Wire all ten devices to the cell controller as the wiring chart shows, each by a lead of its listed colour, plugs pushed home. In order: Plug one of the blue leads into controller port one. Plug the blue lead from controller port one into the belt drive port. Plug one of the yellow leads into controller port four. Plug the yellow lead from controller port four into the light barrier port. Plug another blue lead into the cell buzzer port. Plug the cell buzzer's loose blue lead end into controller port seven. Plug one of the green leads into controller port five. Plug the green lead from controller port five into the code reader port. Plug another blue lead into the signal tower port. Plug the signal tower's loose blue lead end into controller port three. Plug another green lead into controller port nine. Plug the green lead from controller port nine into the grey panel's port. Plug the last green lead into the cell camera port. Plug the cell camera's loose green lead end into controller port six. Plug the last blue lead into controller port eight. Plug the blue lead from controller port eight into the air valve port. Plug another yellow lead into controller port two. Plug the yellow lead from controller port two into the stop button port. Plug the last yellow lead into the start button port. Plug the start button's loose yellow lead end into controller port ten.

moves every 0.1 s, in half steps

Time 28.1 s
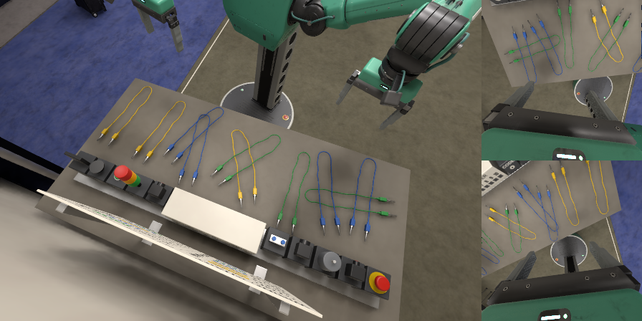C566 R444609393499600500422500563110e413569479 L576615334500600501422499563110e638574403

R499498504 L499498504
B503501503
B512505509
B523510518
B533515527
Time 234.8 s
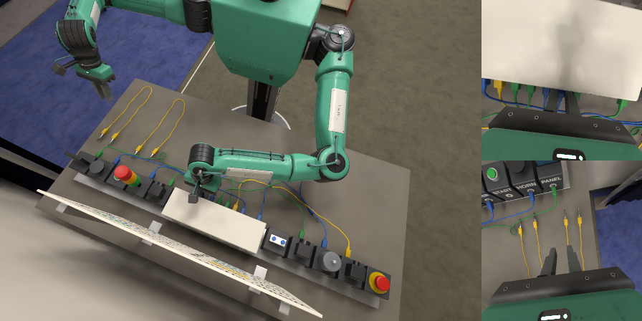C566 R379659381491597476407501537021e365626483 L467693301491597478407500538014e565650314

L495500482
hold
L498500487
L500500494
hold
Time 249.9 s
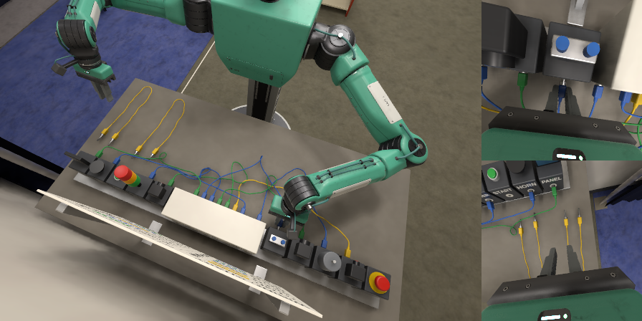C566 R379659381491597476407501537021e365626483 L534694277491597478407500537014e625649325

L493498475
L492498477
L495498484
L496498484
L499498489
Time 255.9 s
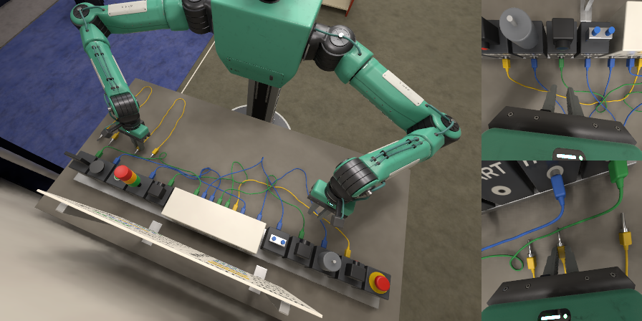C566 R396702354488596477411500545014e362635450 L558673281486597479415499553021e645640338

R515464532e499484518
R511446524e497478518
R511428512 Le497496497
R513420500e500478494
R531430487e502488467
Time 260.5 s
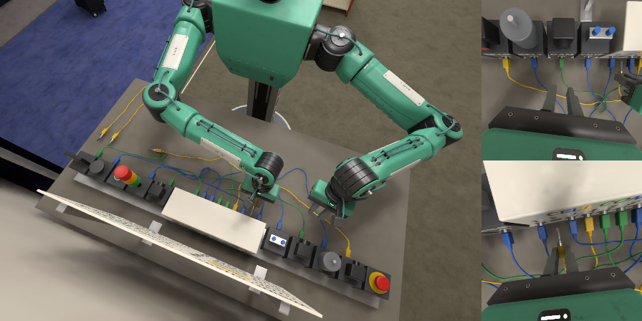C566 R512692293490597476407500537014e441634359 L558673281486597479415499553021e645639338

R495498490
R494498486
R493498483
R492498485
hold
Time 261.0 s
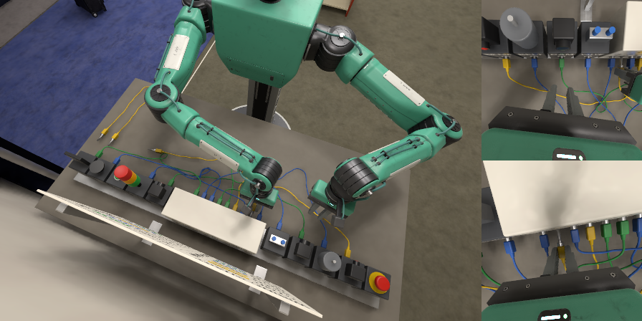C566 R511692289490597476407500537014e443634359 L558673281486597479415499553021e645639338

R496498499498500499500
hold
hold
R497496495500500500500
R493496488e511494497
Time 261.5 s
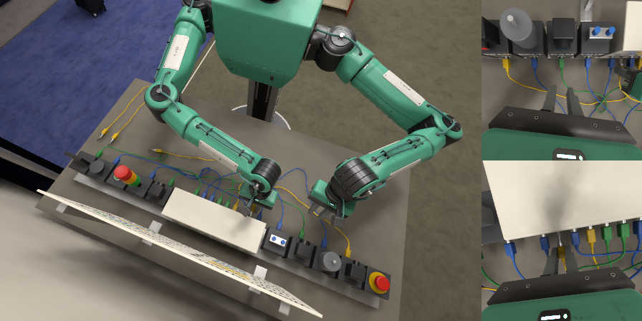C566 R510692288491597476407500537014e443635359 L558673281486597479415499553021e645639338

R491498483
R489498480
R491498481
R490498478
R489498476
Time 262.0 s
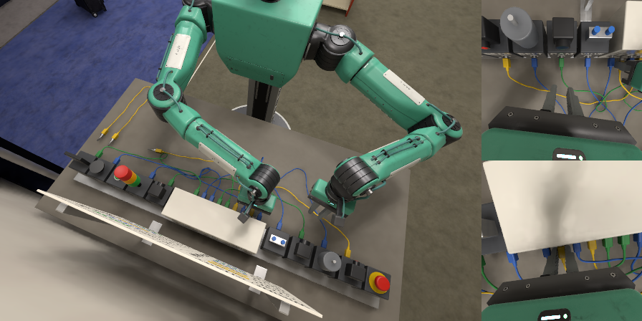C566 R509692284491597477407500537014e445634358 L558673282486597478415499553021e645639338

R490498478
R491498483
R492498485
R495498490
R497498497
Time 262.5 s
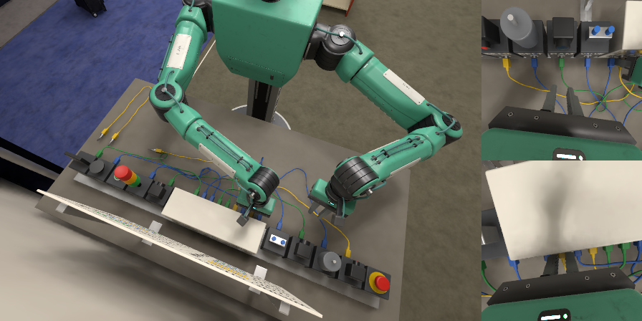C566 R508692283491597478407499537014e446634358 L558673282486597478415499553021e645639338

hold
hold
R497498497
hold
R499498502500500500500
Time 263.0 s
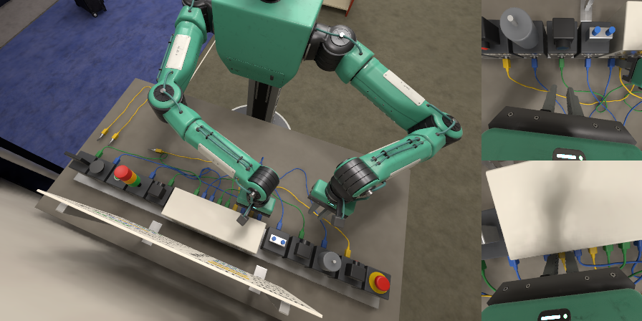C566 R508692283491597477407500537014e445634358 L558673281486597479415499553021e645639338

hold
hold
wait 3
R499498504
hold
R499498504500500500510
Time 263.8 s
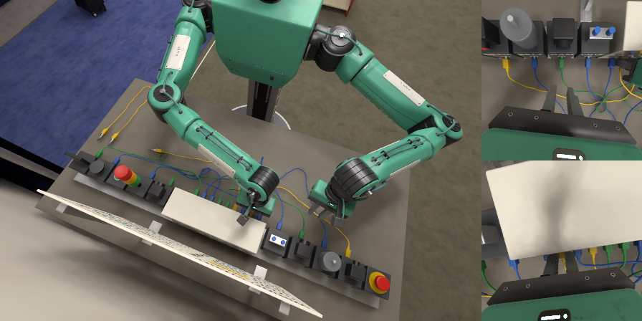C566 R508692283490597477407500537014e445634358 L558673281486597479415499553021e645639338

R499498504500500500507
hold
R499492502
R498484499498500499500
R499470504
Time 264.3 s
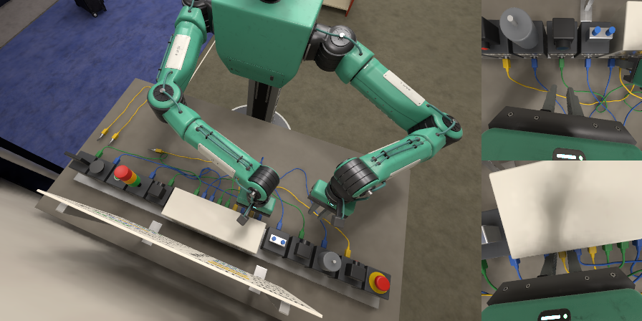C566 R508691283491597477407500537021e445633358 L558673281486597479415499553021e645639338

R501454511
R492444520500498500500 L489498507498502499500
R477446533500496500500 L474498515499506498500
R451456552500492500500 L446500527501512498500
R424466569500488500500 L414502541500520500500
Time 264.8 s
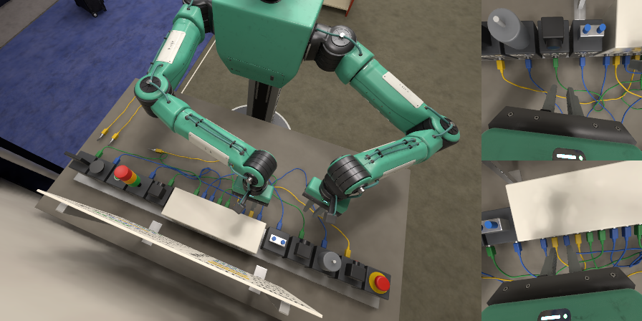C566 R504678290491597476406500533021e435628360 L552673284485597479418500557021e642640335

R404476581500486500500e380484545 L392506553500526500500
R395482589501486498500e376486556 L380506557500528500500e424516449
R394482593502486501500e377492567 L375506560500530500500e411514448
R394482593502484501500e385496575 L377506560500530500500e402516451
R394484593502484501500e388498585 L376508562500530500500e399518454
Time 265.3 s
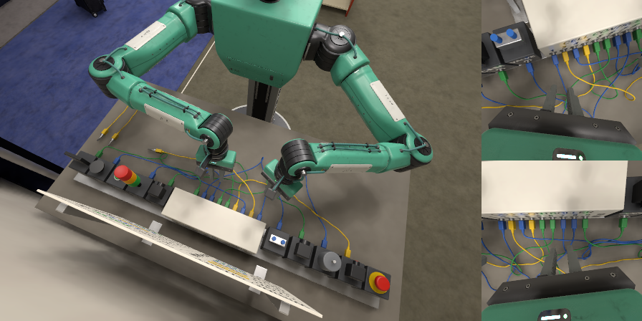C566 R477673313495596474402500520021e402625377 L520676299481597484436500577021e621644322

R394484593502486501500e395500595 L377506560500530500500e391514460
R392484592502484501500e401500605 L374506562500530500500e387512465
R392484592502484501500e406500615 L375506560499530502500
R394484593502484501500e416500623 L374506562499530502500
R394484593502486501500e423504633 L377506560500530500500
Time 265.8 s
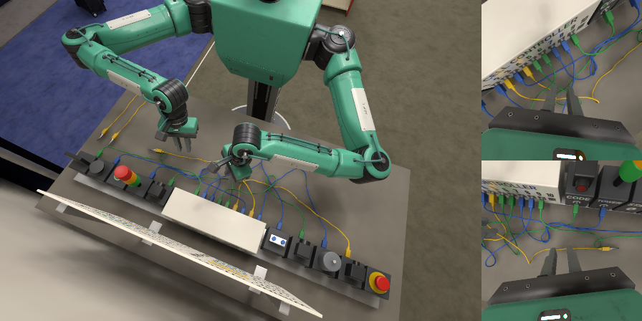C566 R448669337499596474400500506021e375624407 L487678315477597490460500592021e590647313

R394484593502486501500e433506643 L377508560500530500500
R395482591502484499500e445504651 L377506560499530502500
R395484591500484500500e460500657 L379506561499530502500
R397482592500484500500 L377506559499530502500
R398482592502484501500 L379506559499530502500
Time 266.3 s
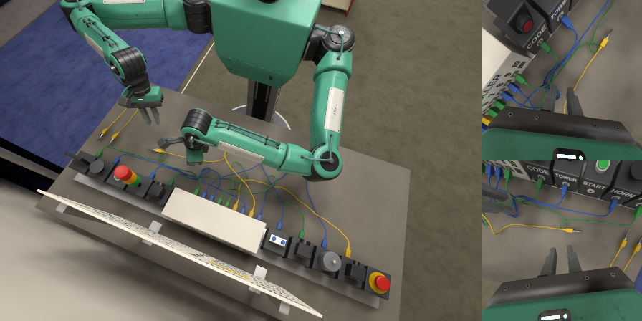C566 R420665362503596474400500491021e362625449 L453680332475597497487500599021e556647315

R397482590502484501500 L379506559499530502500
R401484585502486501500 L380508557499530502500
R408484581500488500500 L382510556500530500500
R428486564500490500500 L402514547499524502500e405492550
R454490542501492502500 L429522535499518502500e433498542
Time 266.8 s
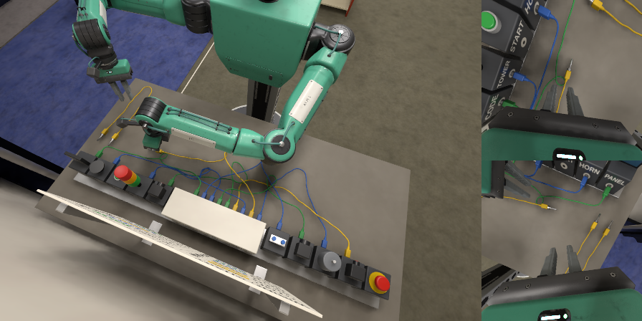C566 R394661384507596474402501479021e366627485 L421683347476597504514500599021e525646328

R479494521501496502500 L459524519501512502500e462508528
L484522505e483510514
L498514499499500502500
hold
hold
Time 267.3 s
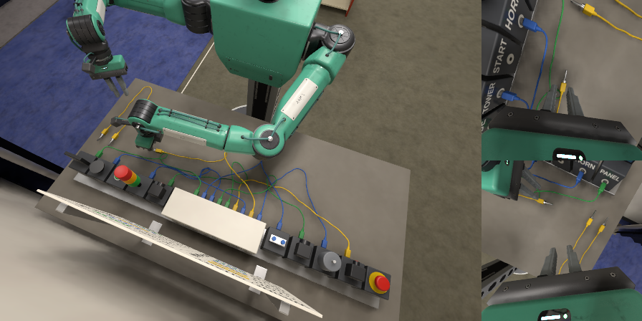C566 R391660386506597475403500477021e367627488 L415688350475597505520500598021e520647331

hold
hold
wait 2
R506498500 L504498499
hold
R506498500 L504498501
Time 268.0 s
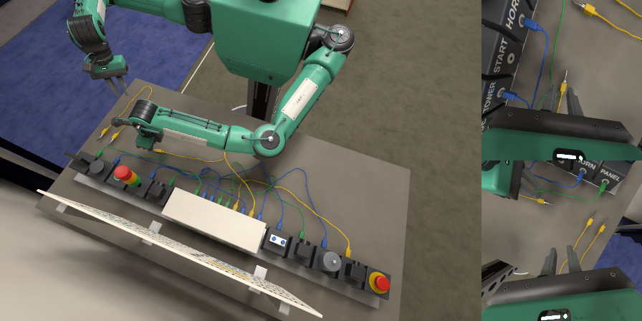C566 R392661386506597475403500477021e367627488 L415688349475597505519500598021e521647331

hold
hold
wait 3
L505506504500502500507
L506518508
L506536508499504502500
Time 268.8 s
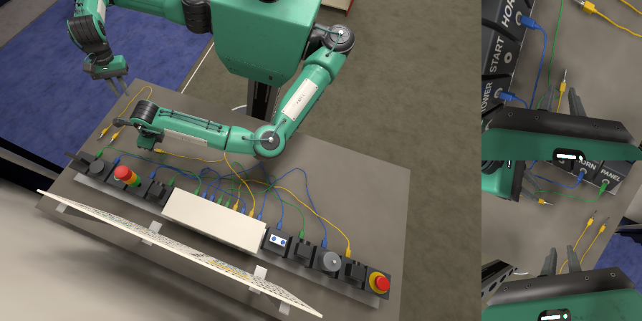C566 R392661386506597475403500477021e367627488 L416690350475597505520500598028e521648331

L506552508
L505552504500502500500
L505546504500502500500
L503530503
L504518501
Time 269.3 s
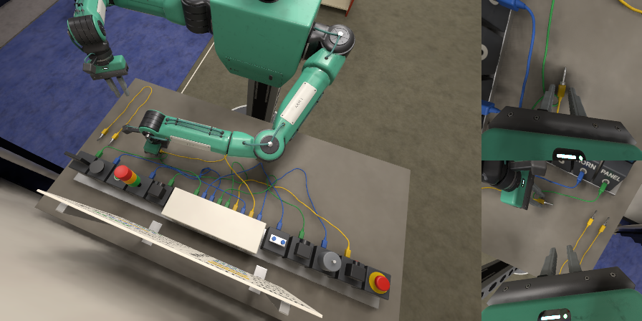C566 R392661386506597475403500477021e367627488 L416703352475597506523500597028e522655332

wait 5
L501498502
hold
hold
hold
L502496501500500500472
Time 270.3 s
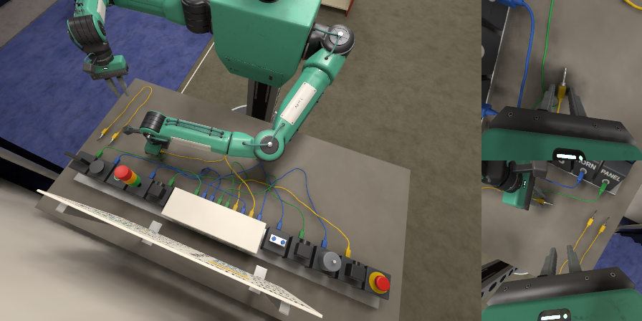C566 R392661386506597475403500477021e367627488 L416704351475597506523500597028e522656332

hold
hold
hold
L503492503
L503478503
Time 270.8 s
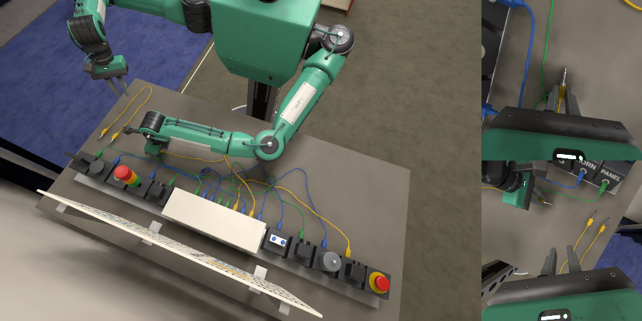C566 R392661386506597475403500477021e367627488 L416703352475597506523500597014e522656332

L504454501
L502426501
L509414499500498500500e497452489
L523414492500496500500
L548436481500492500500
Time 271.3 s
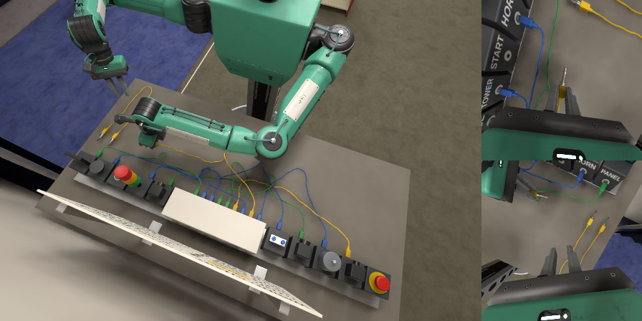C566 R392661386506597475403500477021e367627488 L418685351475597505521500598014e523646329

L575462468500486500500
L596484460500480500500
L606496455500478500500
L608500454501478498500e600510462
L610500454502478499500e602504467
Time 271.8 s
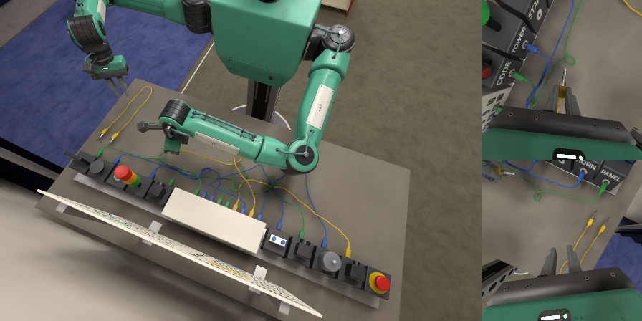C566 R392661386506597475403500477021e367627488 L442680340474596500504501600014e546647318

L610502454502478499500e604508473
R502498501 L611502452500478500500
L611502452500478500500
L611500452501478498500
L610502454501478498500
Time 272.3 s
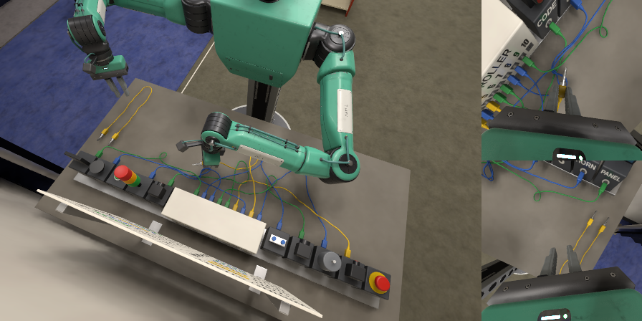C566 R392661386506597475403500477021e367627488 L471681327474596495483500599014e575649313

L608502454500478500500
L611502452500478500500
L608500454501478498500e606492516
L608500454501478498500
L608500454500478500500
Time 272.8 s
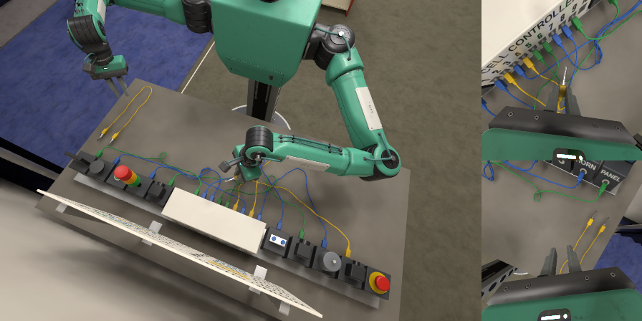C566 R392661386506597475403500477021e367626488 L501681313476597490463500593014e605649317

L608500454500478500500
L608498454500476500500
L608500454501478498500
L608500454500478500500
L608500454500478500500e581478548
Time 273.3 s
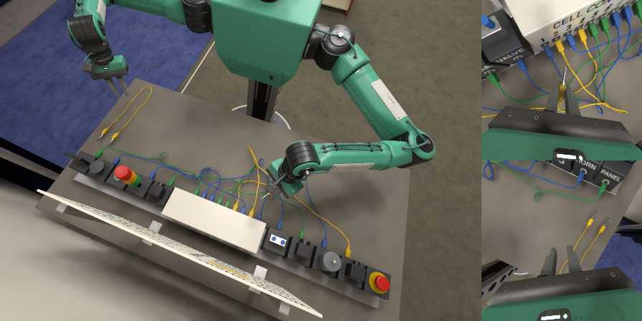C566 R392661386506597475403500477021e367626488 L529682300478597486444500583014e631646328

L608500454498478499500
L608500454498478499500
L608500454500478500500
L606500453500478500500
L606500453501476498500
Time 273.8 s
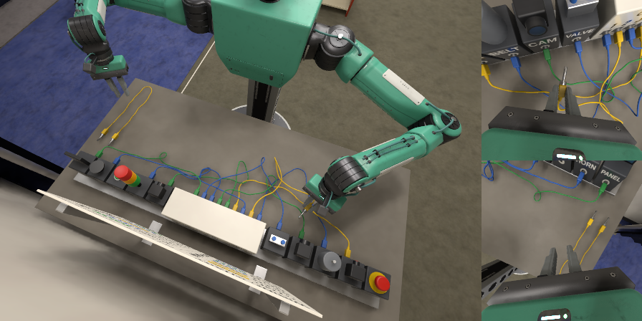C566 R392660386506597475403500477021e367627488 L559682287481596481428500570014e650641342

L608498454501476498500
L608498456498478499500
L608500454498478499500
L606500455500478500500
L606500453500478500500
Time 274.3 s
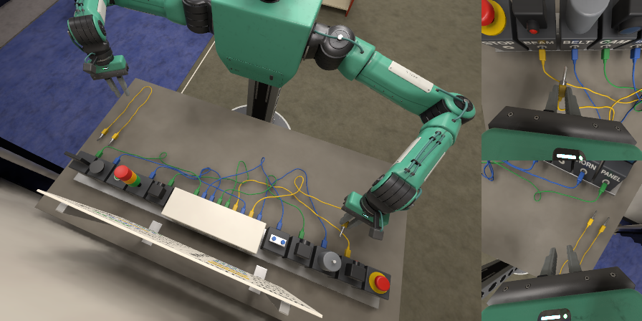C566 R392660386506597475403500477021e367627488 L587682274486597478415500553014e660636354

L608500454498478499500
L596504454498480499500e510486514
L577514455498482499500
L549528456500488500500
L518542462501494498500
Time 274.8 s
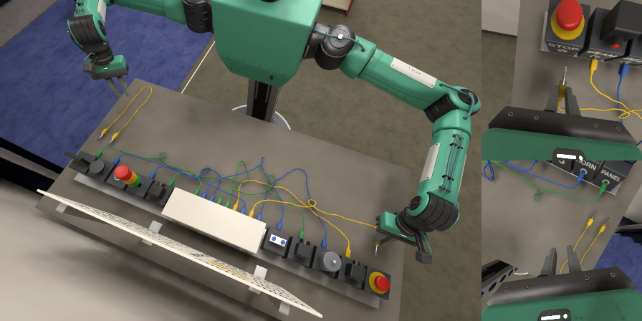C566 R392660386506597475403500477021e367626488 L610686261490597476408499538014e661635356

L499540468
L494528479
L497512491
L498504499
hold
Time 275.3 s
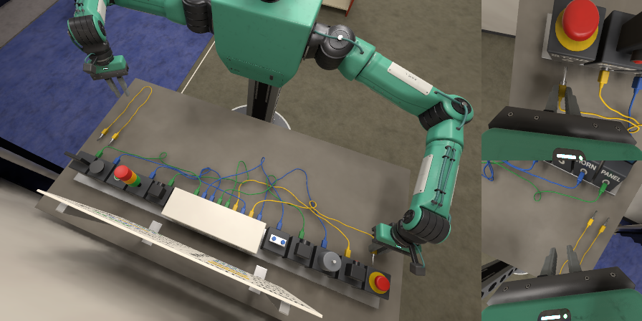C566 R392660386506597475403500477021e367626488 L610693256491597476407500537014e658638352

hold
hold
hold
hold
hold
L499498502
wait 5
L498500499499500502500
L497502495
L497500491
